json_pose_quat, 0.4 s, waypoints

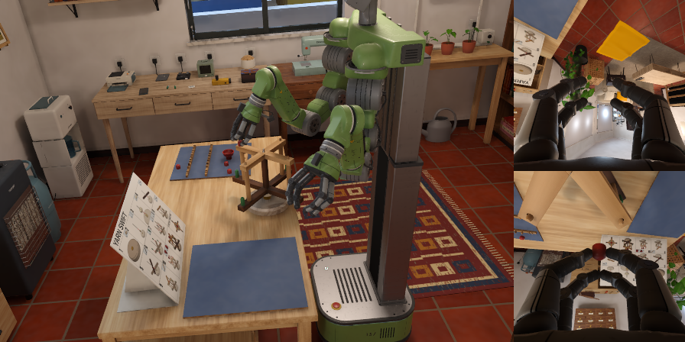R 522 117 331, 52 9 -85, -17 99 0, 17, tips 18 -16 146, 18 17 146, -18 7 143, -18 -7 143. L 354 662 385, 54 47 -69, -66 75 0, 37, tips 18 26 146, 18 -26 147, -18 -26 146, -18 26 146. Base. Camera 467 1594 1032, 0 -87 -50, -100 5 -7
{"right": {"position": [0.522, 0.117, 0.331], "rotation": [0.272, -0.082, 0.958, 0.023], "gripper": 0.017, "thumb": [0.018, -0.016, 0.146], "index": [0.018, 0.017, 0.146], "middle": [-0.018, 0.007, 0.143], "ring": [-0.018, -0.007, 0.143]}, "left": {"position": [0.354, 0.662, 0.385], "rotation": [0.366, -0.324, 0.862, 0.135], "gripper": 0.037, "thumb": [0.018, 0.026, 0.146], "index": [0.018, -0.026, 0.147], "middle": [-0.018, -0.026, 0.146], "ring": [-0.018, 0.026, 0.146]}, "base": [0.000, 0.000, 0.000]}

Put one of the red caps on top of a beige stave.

{"right": {"position": [0.514, 0.161, 0.299], "rotation": [0.270, -0.105, 0.957, 0.035], "gripper": 0.002, "thumb": [0.018, -0.009, 0.143], "index": [0.018, 0.006, 0.142], "middle": [-0.018, 0.005, 0.142], "ring": [-0.018, -0.005, 0.142]}, "left": {"rotation": [0.366, -0.323, 0.862, 0.134]}}
